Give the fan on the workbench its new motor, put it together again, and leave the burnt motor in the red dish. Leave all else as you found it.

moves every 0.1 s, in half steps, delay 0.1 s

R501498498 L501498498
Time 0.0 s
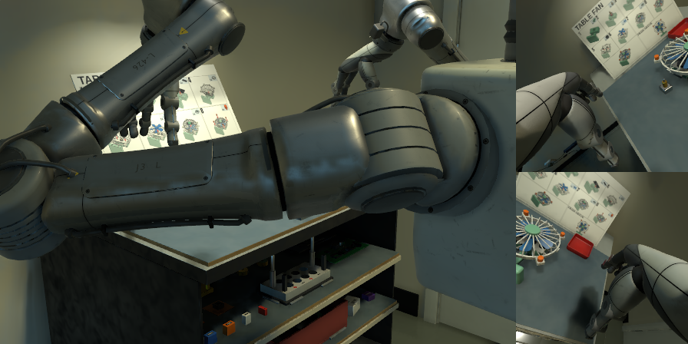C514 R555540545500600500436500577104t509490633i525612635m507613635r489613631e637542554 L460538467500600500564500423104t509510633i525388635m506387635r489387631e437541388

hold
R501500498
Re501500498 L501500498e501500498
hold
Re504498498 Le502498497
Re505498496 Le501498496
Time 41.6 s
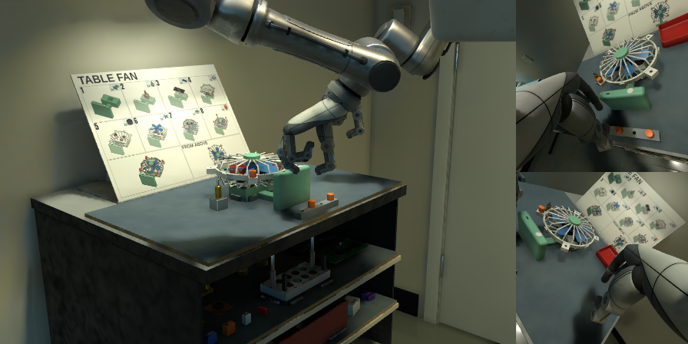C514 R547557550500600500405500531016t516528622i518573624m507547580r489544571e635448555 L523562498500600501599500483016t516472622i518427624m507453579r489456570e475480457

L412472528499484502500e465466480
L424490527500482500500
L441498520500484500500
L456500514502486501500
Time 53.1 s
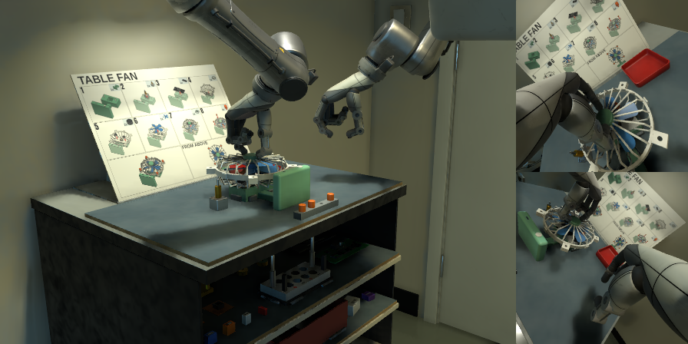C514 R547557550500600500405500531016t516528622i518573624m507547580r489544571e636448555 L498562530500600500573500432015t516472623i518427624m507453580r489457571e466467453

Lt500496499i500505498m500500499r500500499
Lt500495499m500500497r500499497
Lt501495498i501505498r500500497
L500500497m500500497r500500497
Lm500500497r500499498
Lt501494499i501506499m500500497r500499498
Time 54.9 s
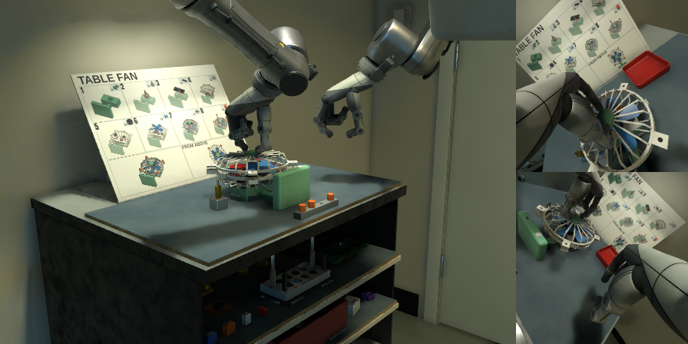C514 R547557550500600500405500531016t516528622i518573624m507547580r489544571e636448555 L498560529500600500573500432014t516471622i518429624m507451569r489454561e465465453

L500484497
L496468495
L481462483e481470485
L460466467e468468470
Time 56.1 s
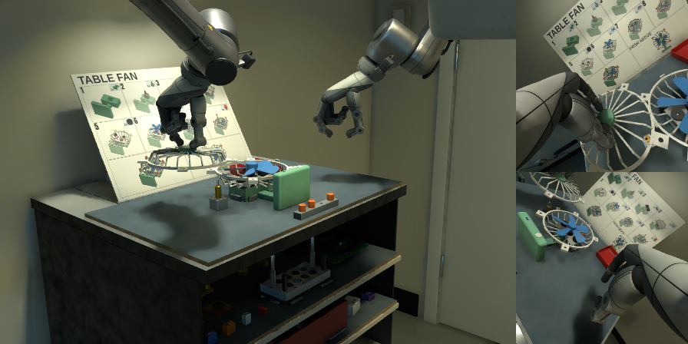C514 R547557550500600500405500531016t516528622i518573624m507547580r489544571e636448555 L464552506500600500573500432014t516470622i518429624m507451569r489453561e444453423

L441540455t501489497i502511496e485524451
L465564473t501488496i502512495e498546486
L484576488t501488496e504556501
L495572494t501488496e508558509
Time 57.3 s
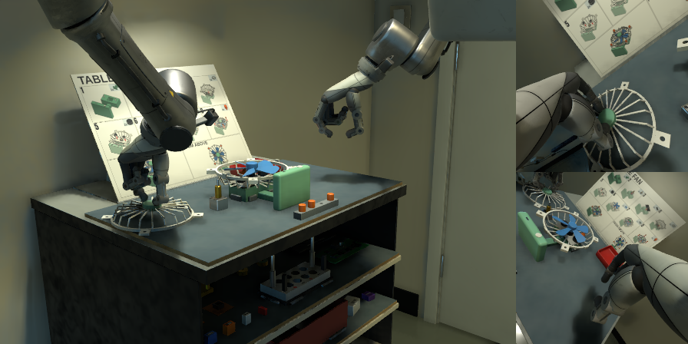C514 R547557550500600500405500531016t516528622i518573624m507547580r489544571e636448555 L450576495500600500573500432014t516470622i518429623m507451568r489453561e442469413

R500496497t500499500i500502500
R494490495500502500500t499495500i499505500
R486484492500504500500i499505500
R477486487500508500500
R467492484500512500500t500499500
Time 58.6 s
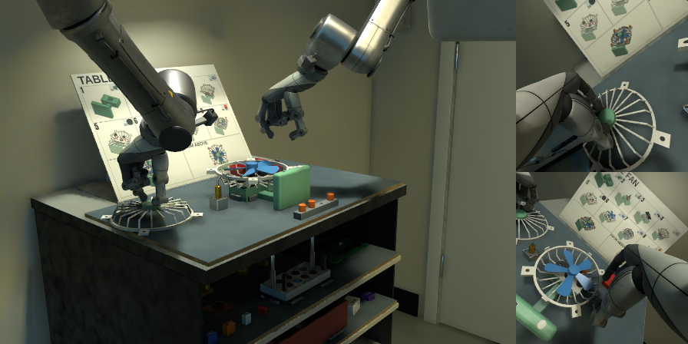C514 R514554537500600499417501556023t515523622i517578624m507547580r489544571e599449553 L449576495500600500573500432014t516470622i518429623m507451569r489453561e442469413

R444498474502516501500 Lt500494499
R459498481502516501500 Lt500494499
R471504485502512501500e459510481 Lt500494498
R479510488500506500500 Lt500494498
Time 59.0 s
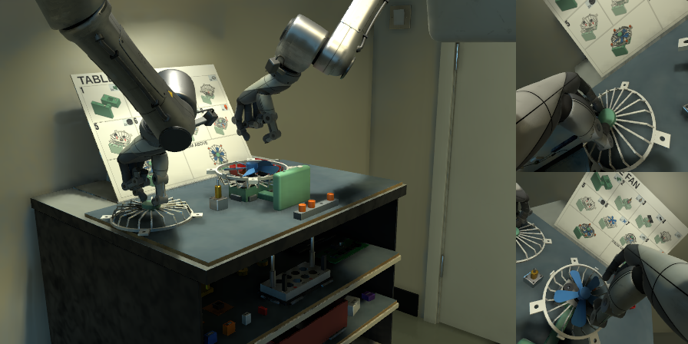C514 R499555531500600500426500567023t515523622i517578624m507547580r489544571e585452548 L449576495500600500573500432014t516470623i518429623m507451569r489453561e442470413

R489508494500502500500
R498502499
hold
hold
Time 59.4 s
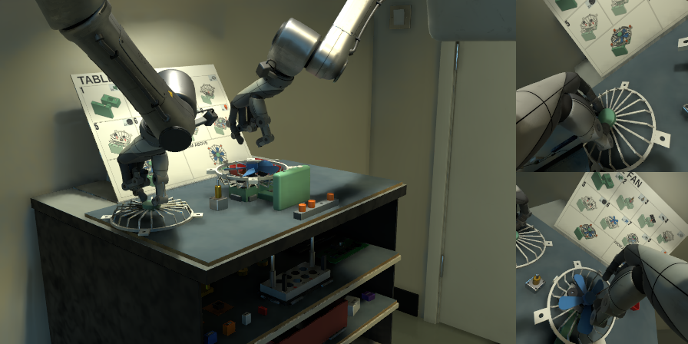C514 R497556530500600500427500568023t515523622i517578624m507547580r489544571e580453546 L450576495500600500573500432014t516470622i518429623m507451569r489453561e442469413

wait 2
R504498501
hold
R506500499
hold
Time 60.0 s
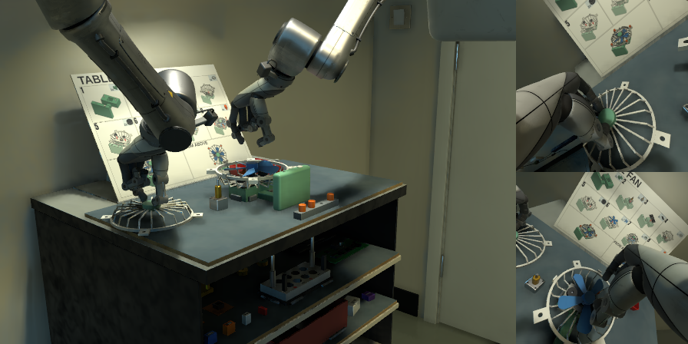C514 R497556530500600500427500568023t515523622i517578624m507547580r489544571e581453546 L450576495500600500573500432014t516470622i518429623m507451569r489453561e442469413

R503498500
R503502500
R503520500
R504540501
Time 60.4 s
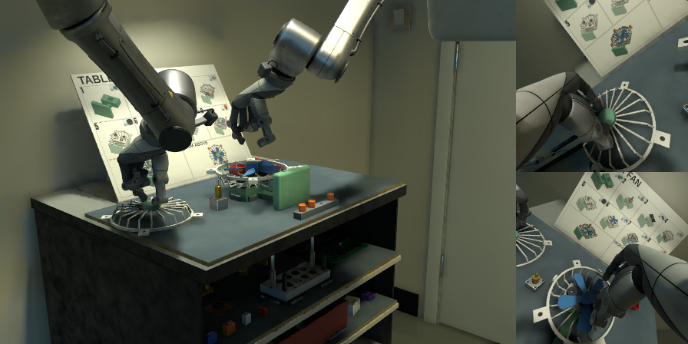C514 R498557530500600500427500568023t515523622i517578624m507547580r489544571e581453546 L449576495500600500573500432014t516470622i518429623m507451569r489453561e442469413

R504544501
R503538500e491530493
R503520500502502501500e492518494
hold
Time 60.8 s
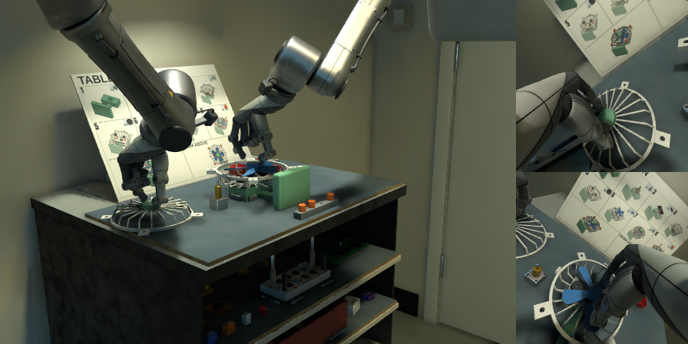C514 R498565531500600500427500568023t515523622i517578624m507547580r489544571e580461545 L450576495500600500573500432014t516470622i518429623m507451569r489453561e442470413

R503498500
hold
Rt500502500i500498500
Rt501505500i501495500
R500500500t501505500i501495500
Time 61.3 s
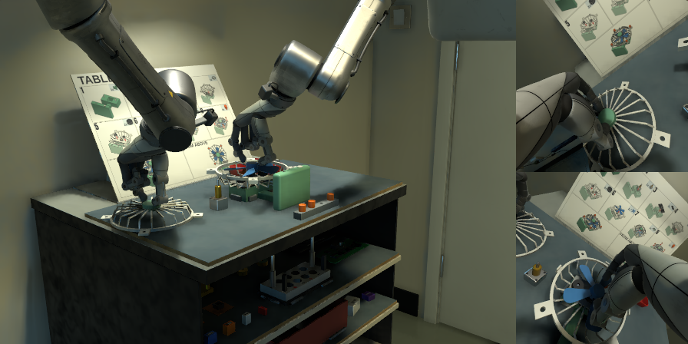C514 R498566531500600500427500569022t515524622i517578624m507547580r489544571e580462545 L450576495500600500573500432014t516470622i518429623m507451569r489453561e442469413

R500500500500498500500t501505500i501495500
Rt501505500i501495500
Rt501505500i500495500
Rt501505500i500495500
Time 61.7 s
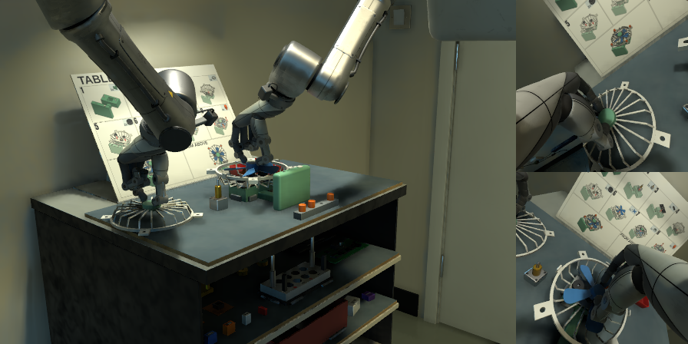C514 R498566531500600500427500568013t516530622i518571624m507547580r489544571e580462545 L450576495500600500573500432014t516470622i518429623m507451569r489453561e442469413

Rt500499500i500495500
R503498500t500499500i501495500
Rt500502499i500499499
Rt501507498i501497498m500500499r500500499
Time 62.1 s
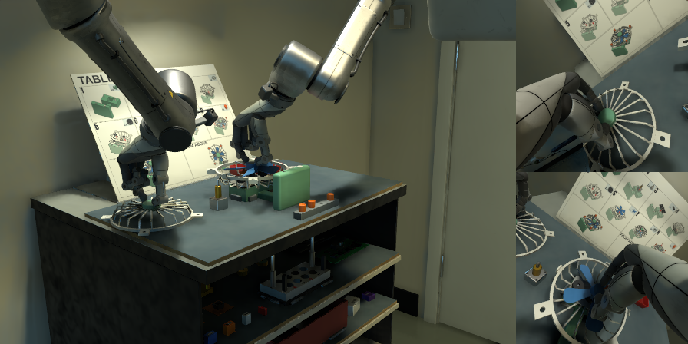C514 R498566531500600500427500568009t516531622i518566624m507547580r489544571e580462545 L450576495500600500573500432014t516470622i518429623m507451569r489453561e442469413

Rt501508498m500500497r500500497
R503496500500502500500i501496498m500500496
R501484498i501495498r500500497
R501470498t501507498i501493497m500500497r500500497
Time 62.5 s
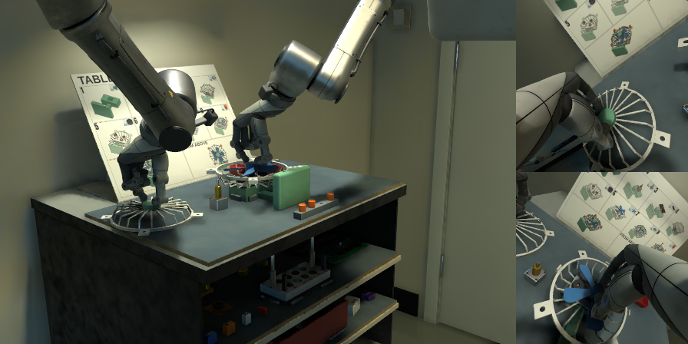C514 R498566531500600500427500568008t517533622i519566624m507547577r489544569e580461545 L450576495500600500573500432014t516470622i518429623m507451569r489453561e442469413

R504460501m500500497r500500497
R509460507t501508498m500500497r500500497e508464506
R526466528t501508498m500500497r500501497e525468514
R548476549t501508498m500500497r500501497e548472522
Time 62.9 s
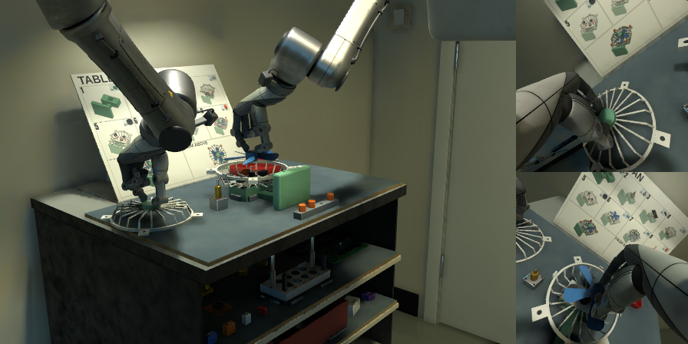C514 R498560531500600500427500569008t517533622i519566624m507547574r489544566e582456546 L449576495500600500573500432014t516470622i518429623m507451569r489453561e442469413

R566486571i501492497m500500497r500501497e571482529 L503498500
R575494583m500501497e581486530 Lt500494499
R581500588t501509497i501491496r500501498e586488526 Lt500494499
R580498587t501509497e585492520 Lt500494499
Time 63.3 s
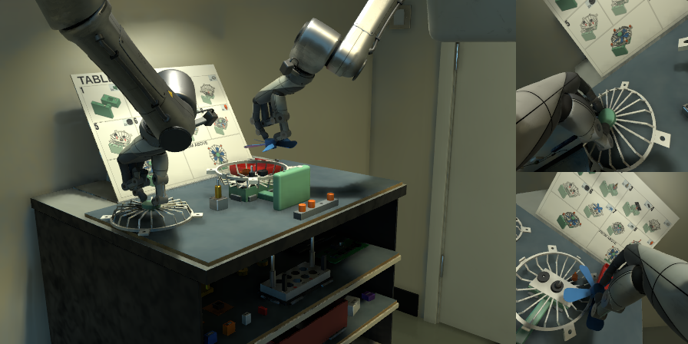C514 R511556545500600500427500569008t517533622i518566624m507547569r489545561e596451552 L449576495500600500573500432014t516470622i518429623m507451569r489453561e442470413

R580500587t501509497m500501499r500501499e582494515 Lt500494498
R578502586t501509497e577492511 Lt500495498
R573512579e565502507 Lt500495498
R561526565e549520505 Lt500494498
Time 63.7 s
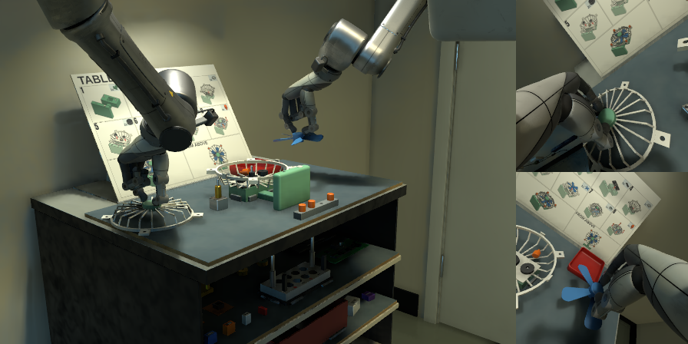C514 R527556564500600500427500568008t517534622i518566624m507549568r489546560e614449555 L450576495500600500573500432014t516470622i518429623m507451569r489453561e442469413

R540552543e524548501 Lt500494499
R520574520e504568498 Lt500494499
R506576505e491572495 Lt500494499
R503566500e492564494 Lt500494498
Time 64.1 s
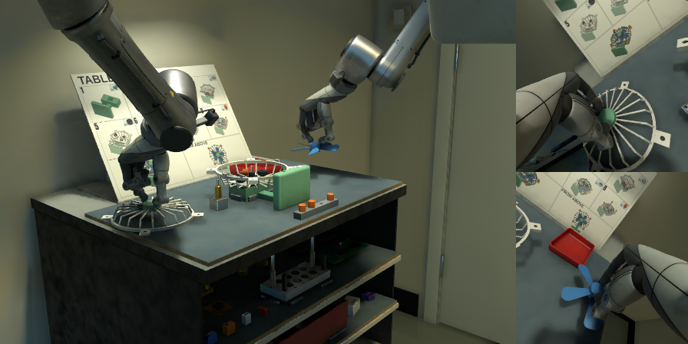C514 R536565574500600500427500568008t517534622i518566624m507549568r489546560e621457556 L450576495500600500573500432014t516470622i518429623m507451569r489453561e442470413

R501550496e492552494 Lt500495498
R502534497e492536494 Lt500494498i501506498
R498514499 Lt500495498
Lt500494498
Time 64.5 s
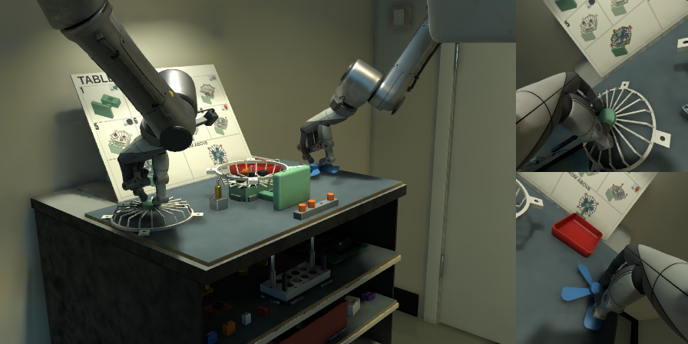C514 R537579574500600500427500568008t517534622i518566624m507549568r489546560e620467555 L450576495500600500573500432014t516470622i518429623m507451569r489453561e442469413

R500500497 Lt500494498
Lt500494499i501505499
Rt501507498i501493498 Lt500496499i501504499
Rt500502499i500498499 Lt500499500i500501500
R500500497500498500500t500499500i500501500 Lt500501500i500499500
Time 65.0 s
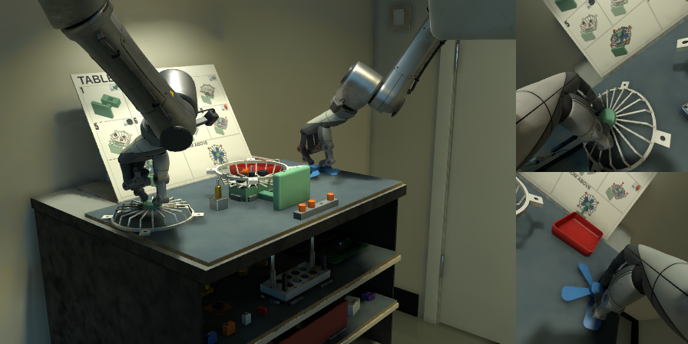C514 R537579574500600500427500569008t517533622i518566624m507549568r489546560e620468554 L450576495500600500573500432014t516470622i518429624m507451569r489453561e442469413

hold
R501494498500500500500t500499500i500502500 L501496498t500501500i500498500
R501476498t500498500 L501476498500506503500t499503500i499496500m500501503r500501503
R501454498t499496500i499504500m500499502r500499502 L503452500501516506500t499506500i499493500m500502507r500502506
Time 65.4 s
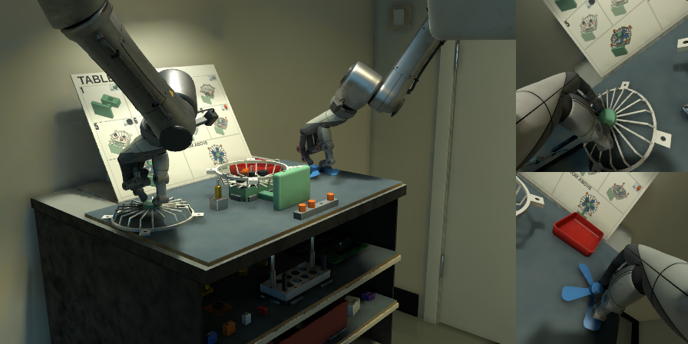C514 R537579574500600500427500568010t517532622i518567623m507549568r489546560e620468554 L450576495500600500573500432015t516471622i518428624m507451569r489453561e442469413

R501430498t499493500i499507500m500498507r500499506 L512424504499530512500t499507500i499493500m500502508r500503507e491444498
R502416497t499492500i499509500m500498508r500498508 L523408513498540519500m500500507r500501506e494428505
R502422497t499495500i499507500m500499508r500498507 L547414534497550523500m500500505r500501504e504438528
R501440498m499500506r500499505 L570436557498558526500e515454552
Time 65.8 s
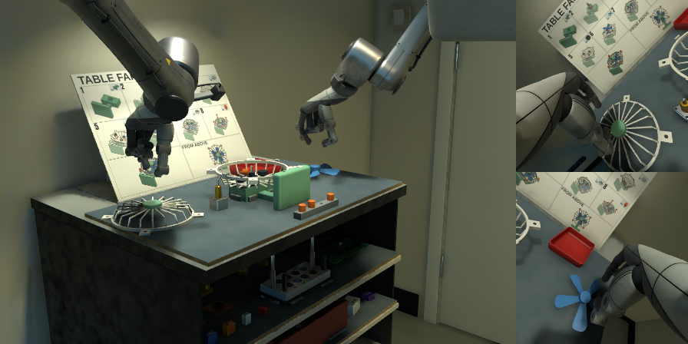C514 R537564574499600500427499568020t515525622i517576623m507547575r489544567e622457556 L453560498489599501554507416025t515478622i517420624m507453578r489456569e440458412

R500468500 L588464573496564528500e527474576
R500488500r500500502 L596488579496568528500r500500501e534492587
L597500580496568528500e540504589
L597498580498568529500e547498589
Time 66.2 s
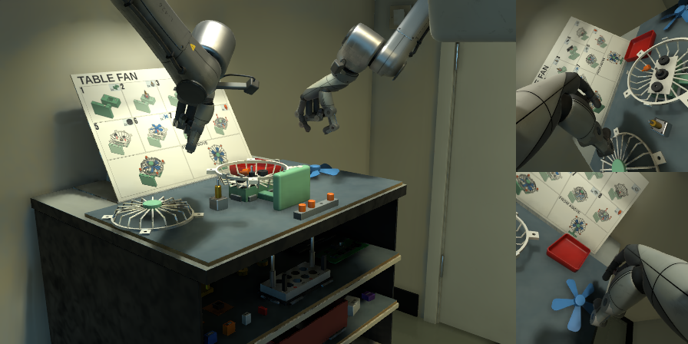C514 R537558574500600500427500568022t515524622i517578623m506547580r489544571e623450556 L471553514470595508507511401026t515479622i517420624m507453580r489457571e445452426

Re494502501 L597500577498564529500e554500587
L595504576498560526500e559504584
L584522568498556522500e555524570
L568544553498548519500e548544555
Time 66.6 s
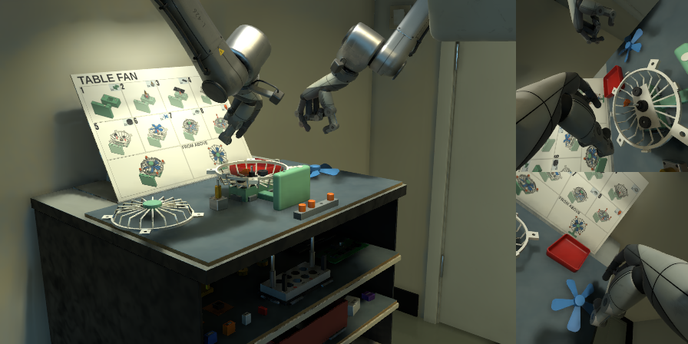C514 R537558574500600500427500568023t515524622i517578623m506547580r489543571e623449556 L491554531458588523460505409026t515479622i517420624m507453580r489457571e457451445

L541554532500534513500e529558528
L515552509499520507500e512560507
L501530498e502538497
L499510494501502498500e500520497
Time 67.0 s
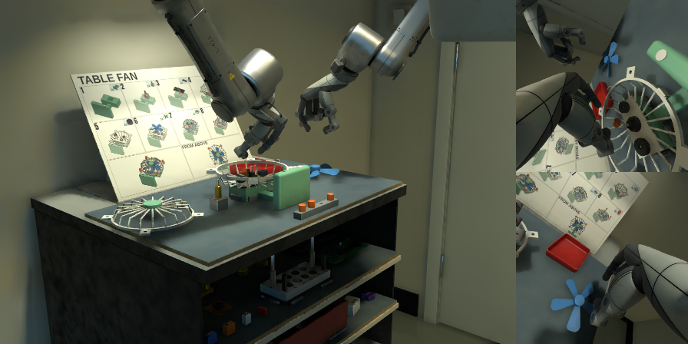C514 R537558575500600500427500568023t515524622i517578623m506547580r489543571e623449556 L498565538456584532440499420026t515479622i517420624m507453580r489457571e464460453

hold
hold
hold
hold
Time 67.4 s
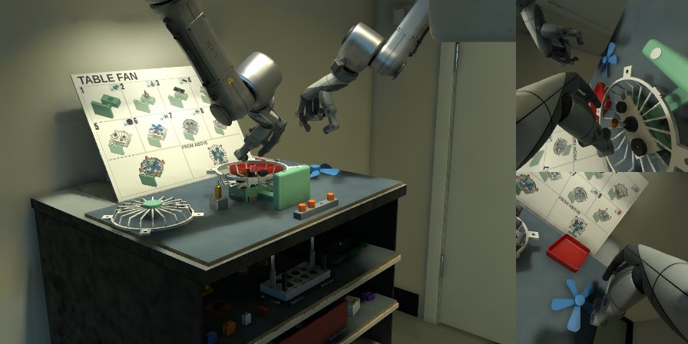C514 R537558574500600500427500568023t515524622i517578623m506547580r489543571e623449556 L498565538457584532440500420026t515479622i517420624m507453580r489457571e464461452

R498498496
hold
R498498496
hold
hold
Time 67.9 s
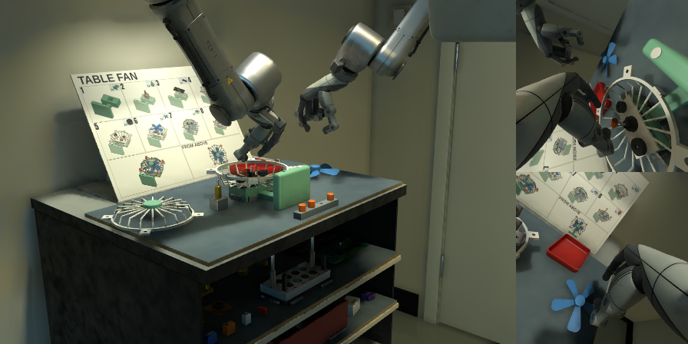C514 R537558574500600500427500568023t515524622i517578623m506547580r489543571e623450556 L498565538457584532440500420026t515479622i517420624m507453580r489457571e464462452

hold
Rt500499501i500501502
Rt499494506i499509508
R500496497t496482512i499521512
Rt495472510i500528508
Rt496475504i501523502
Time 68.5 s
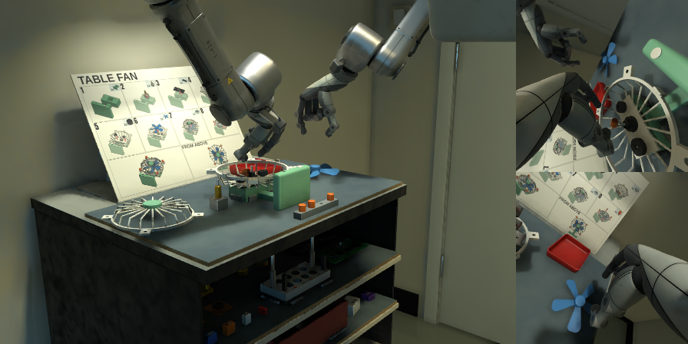C514 R536558574500600500427500568043t512511632i515595635m506547580r489543571e623450556 L498565538457584532440500420026t515479622i517420624m507453580r489457571e464462452

hold
Rt499493498
hold
hold
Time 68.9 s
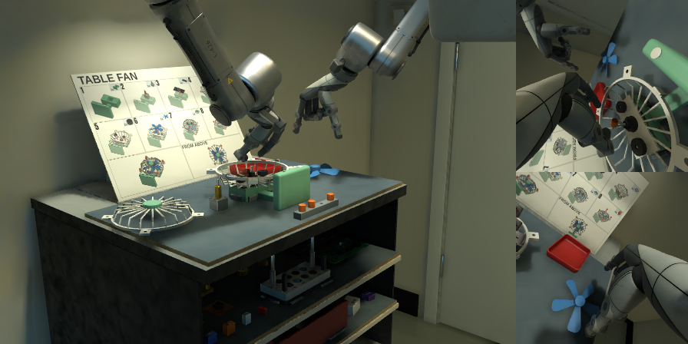C514 R536558574500600500427500568072t509491633i517612634m506547580r489543571e623449556 L498565538457584532440500420026t515479622i517420624m507453580r489457571e464462452

hold
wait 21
L497508500502496501500t500498500i500503500
L494518505502490504500t501495500i501505500
L492524507504486505500i501505500
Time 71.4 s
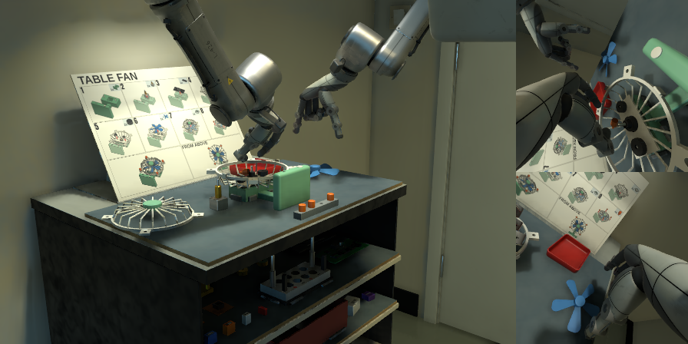C514 R536558574500600500427500568074t509490633i517612634m506547580r489543571e623449556 L498566538456584532441500419025t515478622i517421624m507453580r489457571e464462452

L491522508504486505500t501495500i501505500
L489520507503490502500t501495500i500505500
L489518504t500498499i500502499
L489520501t501494498i501506498m500500498r500500498
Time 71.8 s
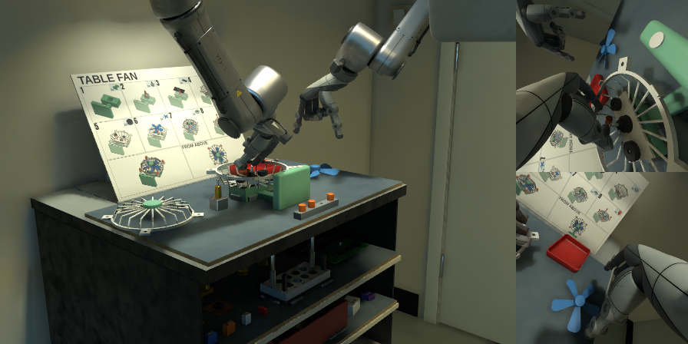C514 R537558574500600500427500568074t509490633i517612634m506547580r489543571e623449556 L496571540451582530449500414015t516472622i518428624m507453580r489457571e467467454

L489520501t501490497i502510496m500500496r500500497
L493510502t501489498i502510497r500500497
L497504500t499503501i499495502m499499503r500500502
Lt499507502
